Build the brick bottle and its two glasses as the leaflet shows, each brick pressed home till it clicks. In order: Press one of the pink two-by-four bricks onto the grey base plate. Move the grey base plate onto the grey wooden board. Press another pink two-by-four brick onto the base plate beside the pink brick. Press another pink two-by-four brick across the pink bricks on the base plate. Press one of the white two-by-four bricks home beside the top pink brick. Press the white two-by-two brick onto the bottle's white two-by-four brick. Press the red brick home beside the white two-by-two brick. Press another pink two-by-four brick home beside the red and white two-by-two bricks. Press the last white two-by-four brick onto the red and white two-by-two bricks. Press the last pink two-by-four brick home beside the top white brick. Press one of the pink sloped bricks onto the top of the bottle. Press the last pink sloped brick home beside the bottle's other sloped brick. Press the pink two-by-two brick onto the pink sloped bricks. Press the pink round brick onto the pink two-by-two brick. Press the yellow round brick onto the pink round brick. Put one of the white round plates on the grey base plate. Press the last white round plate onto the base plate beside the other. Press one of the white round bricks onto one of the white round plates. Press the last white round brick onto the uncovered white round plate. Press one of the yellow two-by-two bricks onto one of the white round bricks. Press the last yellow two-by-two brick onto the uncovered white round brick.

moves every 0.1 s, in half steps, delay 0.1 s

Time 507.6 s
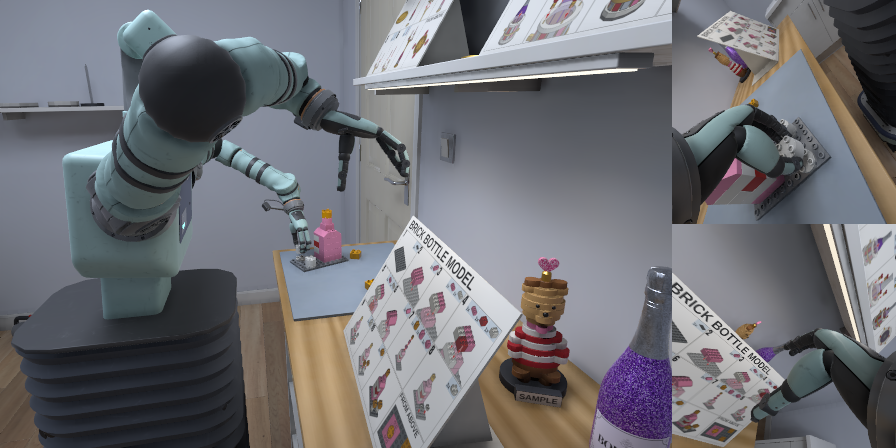C517 R510532414521595476597476493081t513490603i518589604m503589605e464500353 L468615562501600498448503585026t513481604i517443605m504442605e395537595

L497500499t500494499m500502500
Lt500495499i500503500
hold
Lt500496500i500502500
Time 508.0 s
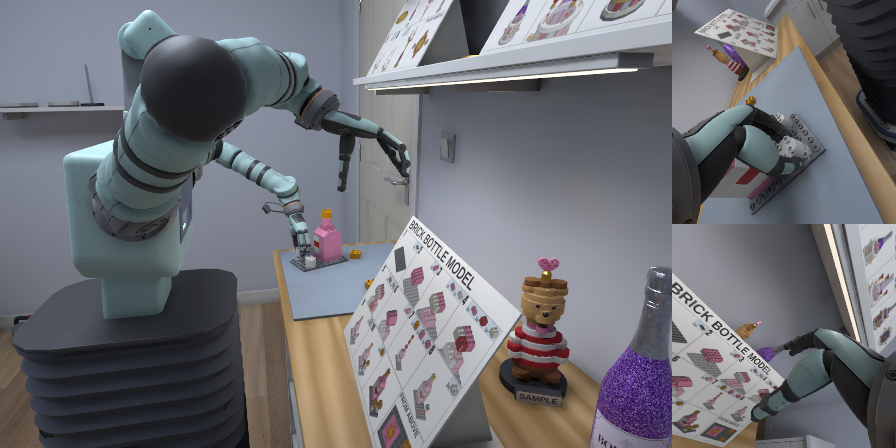C517 R510532414521595476597476493081t513490603i518589604m503589605e464500353 L468616562501600498448502585027t513481604i518442605m504442605e395538595

Lt500497499
L499496498t500498500m500501500
Li500501500
hold
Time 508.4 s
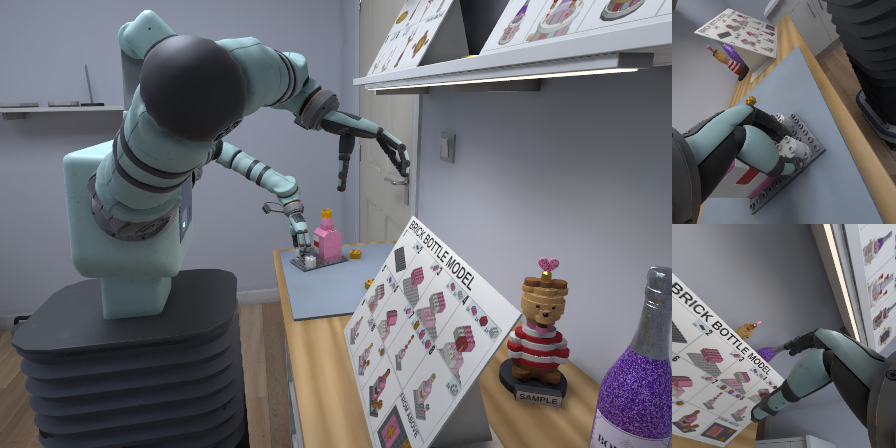C517 R510532414521595476597476493081t513490603i518589604m503589605e464500353 L468616562501600498448502585028t512482605i518442606m504442606e395538595

Lt501498500
hold
hold
hold
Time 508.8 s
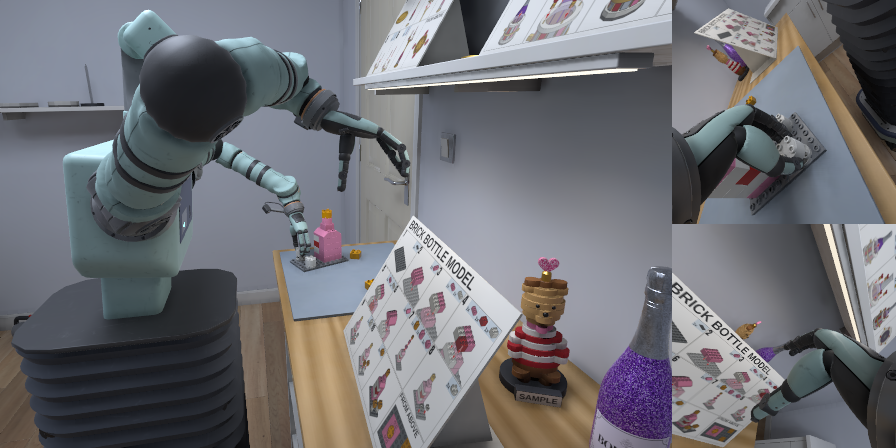C517 R510532414521595476597476493081t513490603i518589604m503589605e464500353 L468616562501600498448502585028t513482605i518442606m504442606e395538595

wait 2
Lt500498499
hold
L497498497
L497500497503500501500
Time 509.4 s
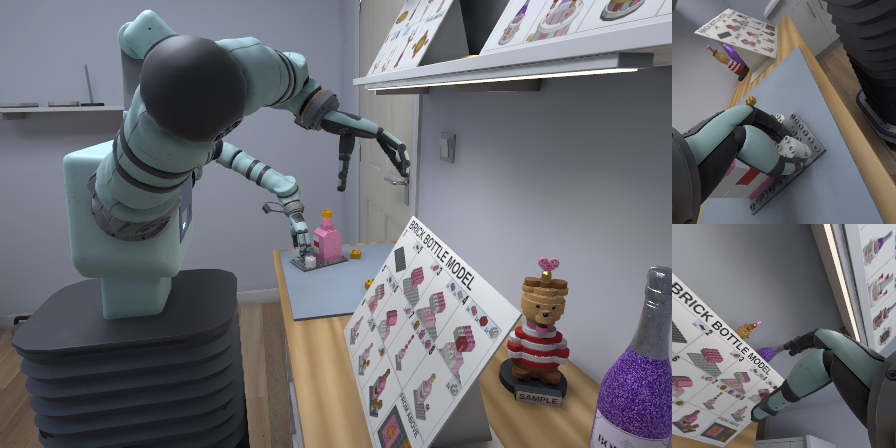C517 R510532414521595476597476493081t513490603i518589604m503589605e464500353 L468616562501600498448502585028t513482604i518442606m504442606e395538595

Lt499496500i500502499
L499500498t500495500i500503499m500502499
hold
Lt500496499
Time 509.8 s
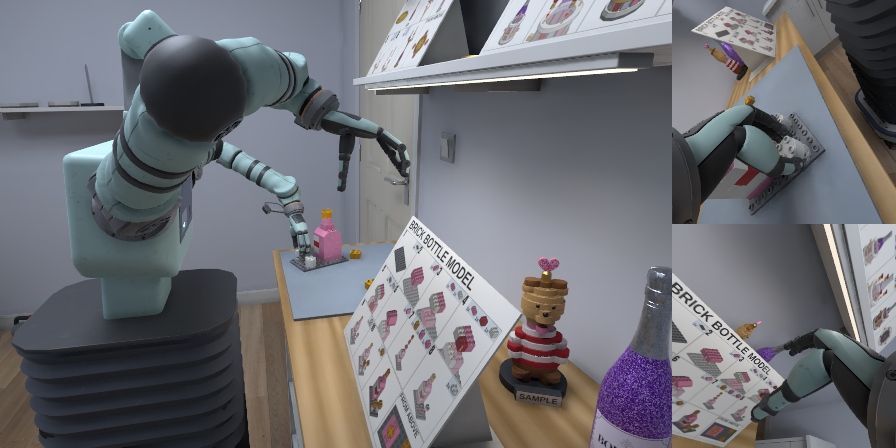C517 R510532414521595476597476493081t513490603i518589604m503589605e464500353 L468616562500600499448501585027t513482605i518443605m504442605e395538595

L497498499t500497500i500501500
Lm500501500
Lt500498500
hold
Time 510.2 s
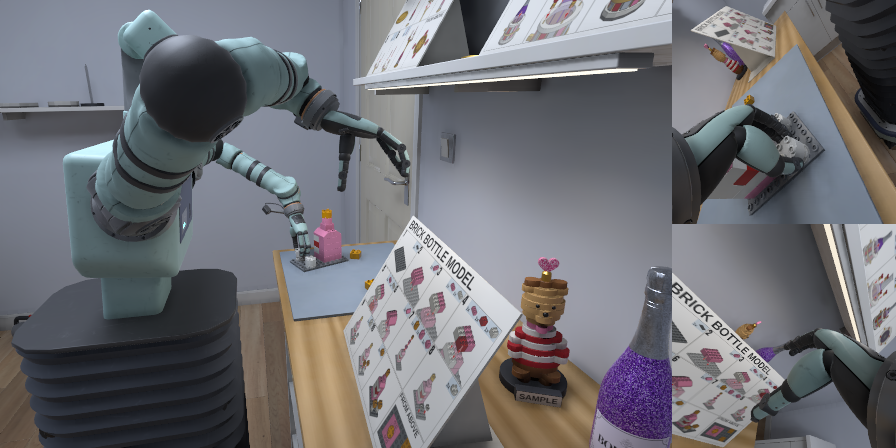C517 R510532414521595476597476493081t513490603i518589604m503589605e464500353 L468616562500600499448501585028t513482605i518442606m504442605e395538595

hold
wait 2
L499500498
L499502498498498501500
L499502498
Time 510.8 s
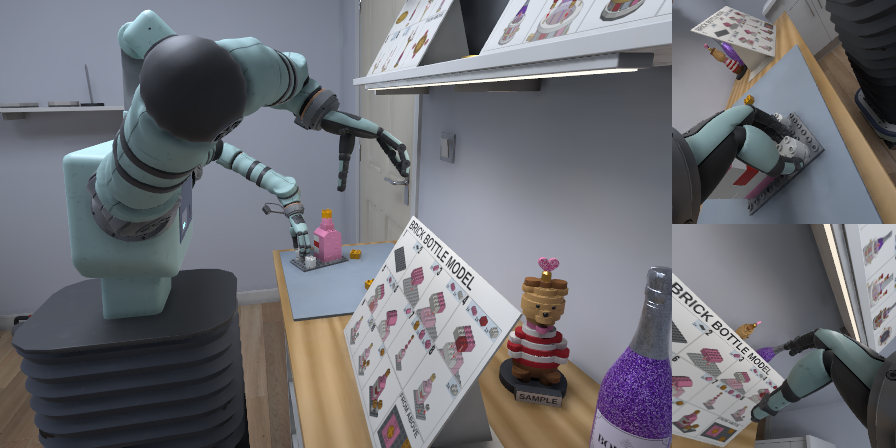C517 R510532414521595476597476493081t513490603i518589604m503589605e464500353 L468617562500600499448501585028t513482605i518442606m504442605e395539595

hold
L499500498
L499500498i500501500
L499500498
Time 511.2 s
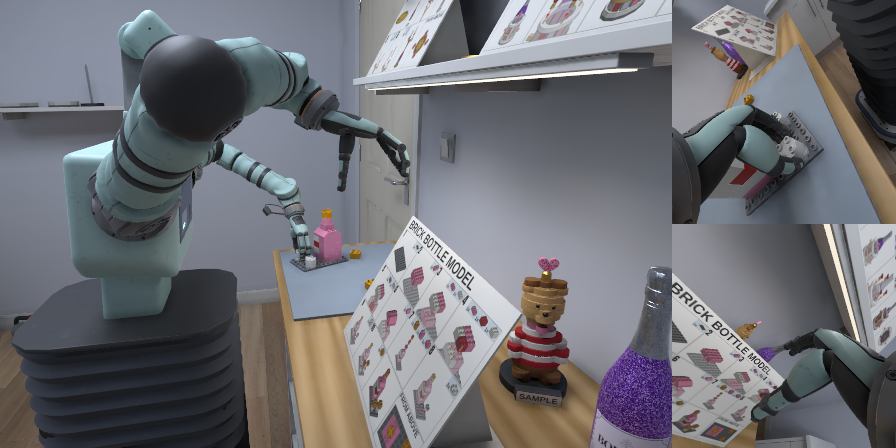C517 R510532414521595476597476493081t513490603i518589604m503589605e464500353 L468618561500600498447501585028t513483605i518443606m504442605e396539595

L499500498
hold
hold
L497498499
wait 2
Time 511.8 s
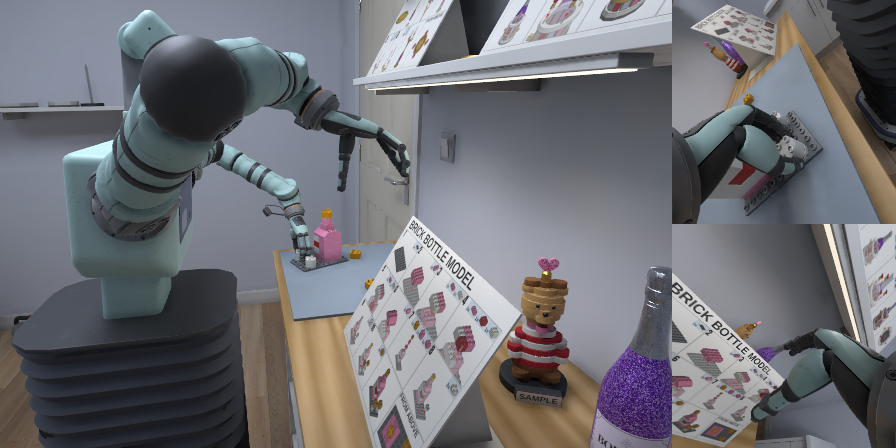C517 R510532414521595476597476493081t513490603i518589604m503589605e464500353 L468618561500600498447501585028t513483605i518442606m504442605e396539595

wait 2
Lt500499500
L499496498m500501500
L497488499t500501500i500499500m500499500
L497480499t500501500i500498500
L497478499502500499500t500502500i500497500m500498500
L497478499t500503500i500497500m500497500
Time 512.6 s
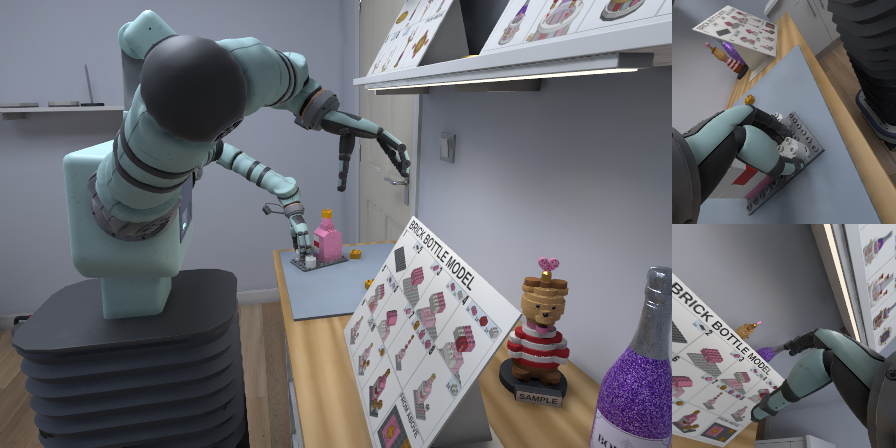C517 R510532414521595476597476493081t513490603i518589604m503589605e464500353 L468616561500600499447501585030t513484605i518441606m504441606e395537595

L497480499502500499500t500505500i500494500m500494500
L500484500i500493500m500493500
hold
L497496499t500501500i500498500
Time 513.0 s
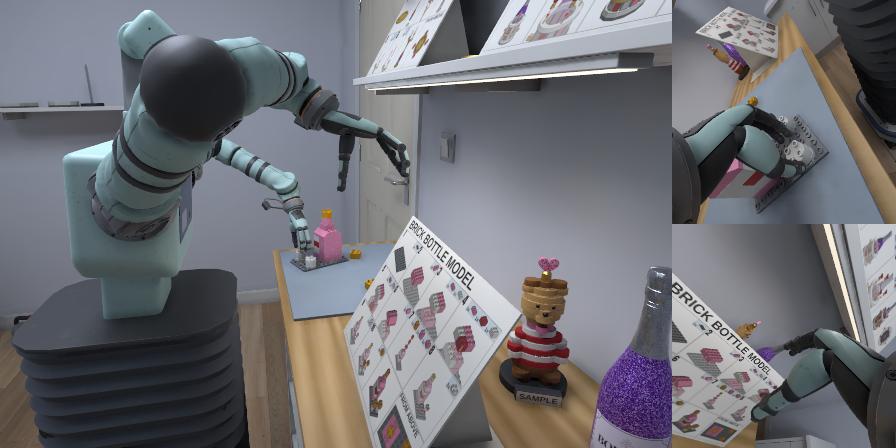C517 R510532414521595476597476492081t513490603i518589604m503589605e464500353 L468612562501600500447501585041t512488605i518434606m504434606e395535595

hold
Lt500499500
Lt500496500i500503500m500504500
Lt500494500i500506500m500506500
Lt500494500i500506500m500506500
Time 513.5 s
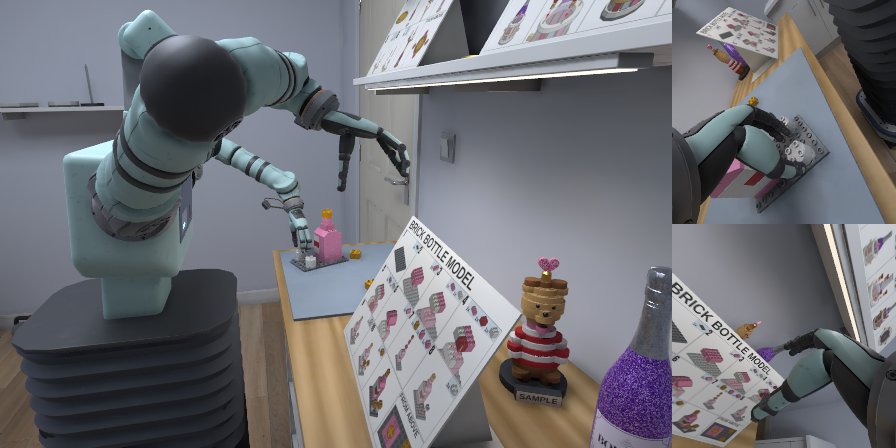C517 R510532414521595476597476493081t513490603i518589604m503589605e464500353 L468612562500600500447501585039t512487605i518435606m504435606e395535595

Lt500494500i500506500m500506500
Lt500495500i500507500m500506500
Lt500494500i500507500m500506500
Lt500494499i500507499m500506499
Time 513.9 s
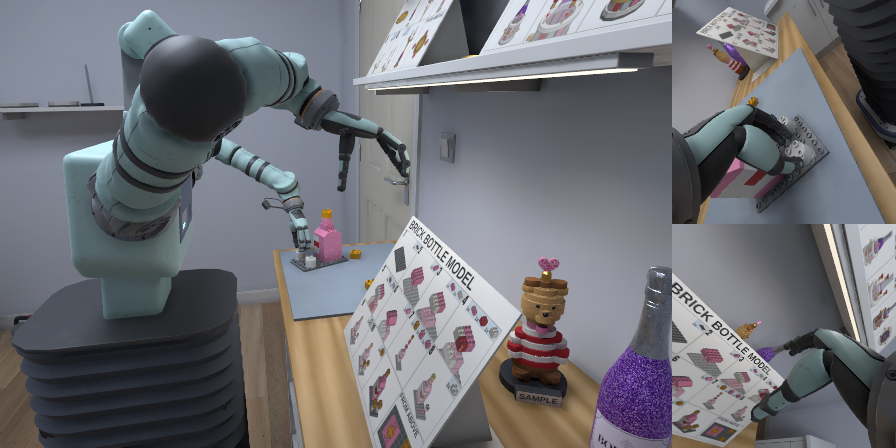C517 R510532414521595476597476492081t513490603i518589604m503589605e464500353 L468612562500600500447501585026t513481605i518442606m504442606e395535595

Lt500494499i500507499m500506499
Lt500494500i500506500m500506500
Lt500496500
Lt500496500i500505500m500505500
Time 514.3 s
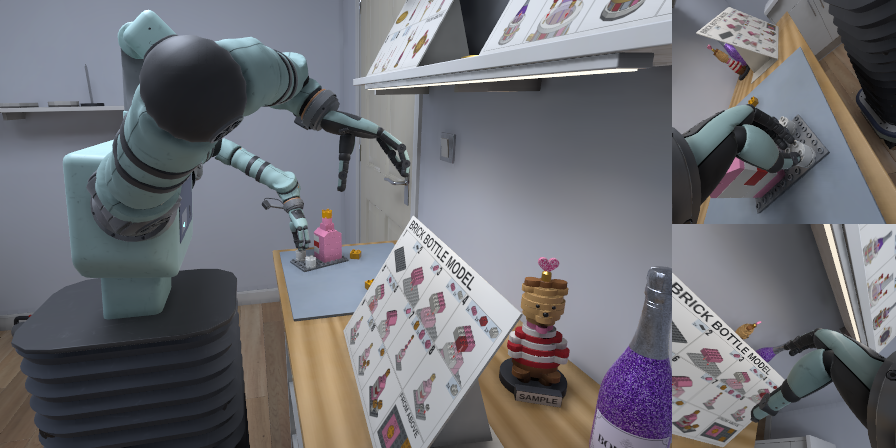C517 R510532414521595476597476493081t513490603i518589604m503589605e464500353 L468612562500600500447501585010t513473605i518451606m504450605e395535595

Lt500495500i500506500m500505500
Lt500495500i500506500m500505500
Lt500495500m500505500
Lt500495500
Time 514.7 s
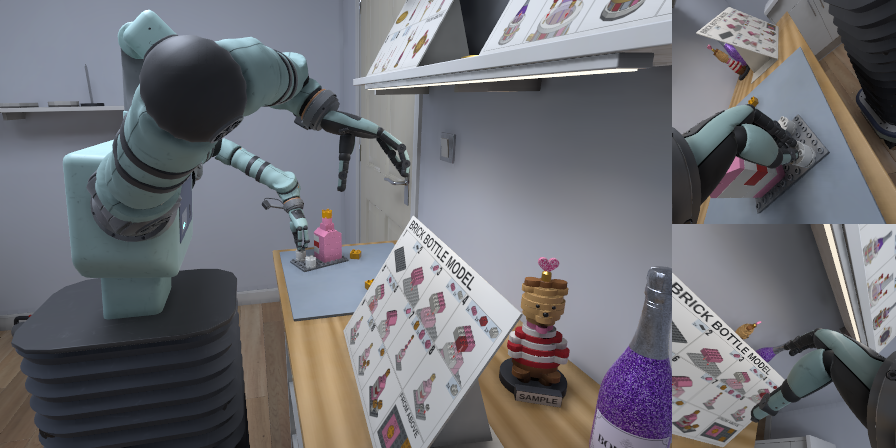C517 R510532414521595476597476493081t513490603i518589604m503589605e464500353 L468612562500600500447501585001t513469605i518456606m504455606e395535595

Lt500494498i499504498m500502499
Lt502483493i498511495m500506497
Lt503477489i498514493m500508496
Lt507463476i498524485m501513493
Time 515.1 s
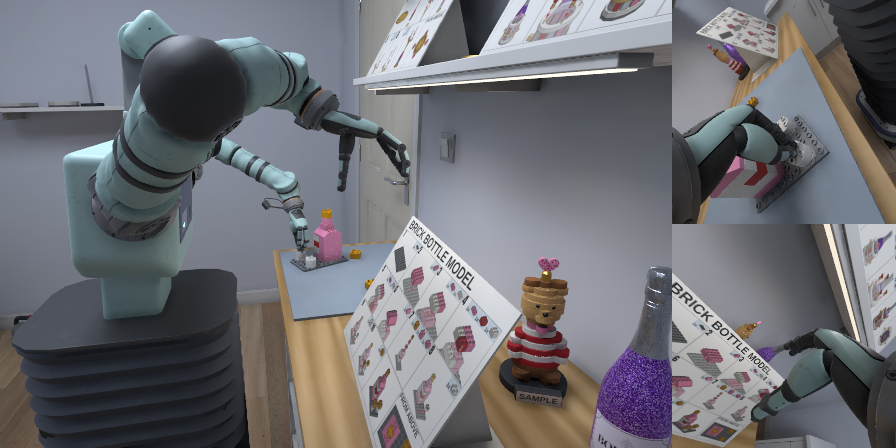C517 R510532414521595476597476493081t513490603i518589604m503589605e464500353 L468612562500600500447501585000t511465604i516460604m503459604e395535595

L499500498t507467480i499521488m502510494
L499504498t508468479i498521487m502511493
L499506498t507471481i498519488m502511493
L497506499t506478488i498514492m501508495
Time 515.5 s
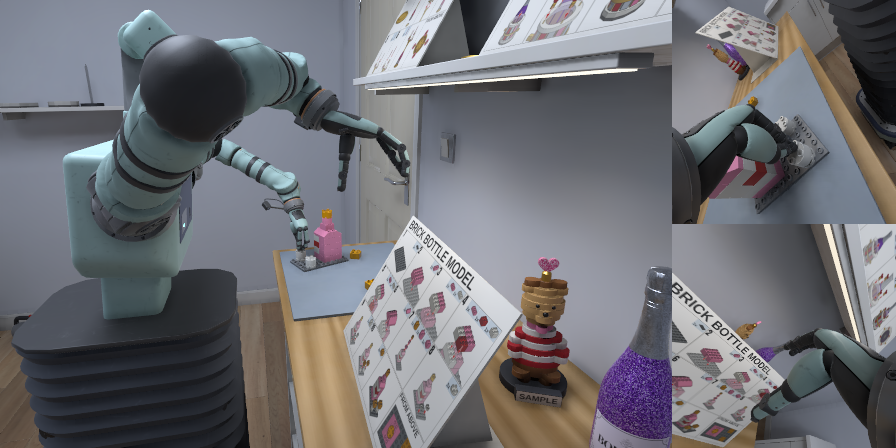C517 R510532414521595476597476493081t513490603i518589604m503589605e464500353 L468613562500600500447501585000t510459602i517463604m503460605e395536595

L497510499t506476486i498515491m501508495e509504501
L499514498t506472482i498518489m500510494
L500516500t506469479i496522485m499511493
L498520501501500502500t506471481i497518488m499510494
